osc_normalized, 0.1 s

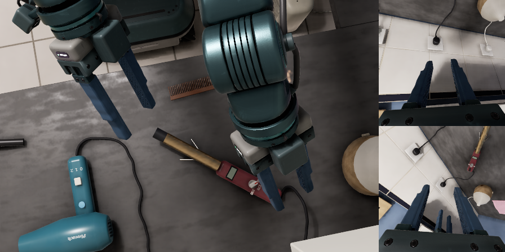R 726 33 386, 68 20 -71, -64 63 -44, 47. L 865 214 376, 62 23 -75, -35 94 0, 34. Camera 809 87 914, -10 3 -99, 20 98 1

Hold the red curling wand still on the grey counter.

[0.002, -0.002, -0.065, -0.002, 0.005, -0.001, -0.17, -0.002, 0.000, -0.067, 0.000, 0.000, 0.000, 0.14]
